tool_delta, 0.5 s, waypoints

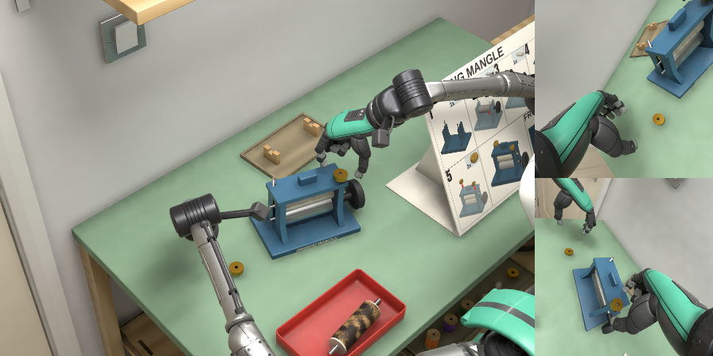R 142 993 1043, 0 100 0, -91 0 41, 35, tips 15 13 125, 15 81 126, 6 44 74, -10 40 66, -21 39 60. L -103 1065 910, 0 100 0, 14 0 -99, 56, tips 15 -11 124, 21 -82 126, 4 -82 125, -13 -83 121, -28 -85 109. Base. Camera 1967, 0 70 71, 100 -1 0

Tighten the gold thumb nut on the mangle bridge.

R499501513500500500484t500511500i500488500m500499500r500500500l500500500 L500500500500500500499t500500500i500500500m500500500r500500500l500500500 B500500500
